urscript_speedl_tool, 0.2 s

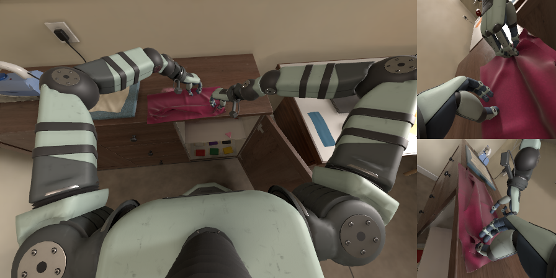R 36 514 406, -12 99 9, -81 -15 57, 11, tips 12 28 104, 20 52 105, 5 52 105, -8 34 55. L -67 515 487, 0 100 0, -86 0 -51, 20, tips 12 -23 105, 20 -56 106, 5 -55 105, -9 -34 56. Camera 1328, 0 91 42, 100 0 0

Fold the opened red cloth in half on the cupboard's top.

speedl(in_tool([0.005, -0.007, -0.006, 0.00, 0.00, 0.00]), a=5) # right
rq_move(176) # right
set_thumb([0.002, -0.022, -0.002]) # right
set_index([0.000, 0.013, 0.000]) # right
set_middle([0.000, 0.013, 0.002]) # right
set_ring([0.000, 0.000, 0.000]) # right
speedl(in_tool([0.000, 0.000, 0.000, 0.00, 0.00, 0.00]), a=5) # left
rq_move(190) # left
set_thumb([0.000, 0.000, 0.000]) # left
set_index([-0.005, -0.002, -0.006]) # left
set_middle([0.000, 0.000, 0.000]) # left
set_ring([0.000, 0.000, 0.000]) # left
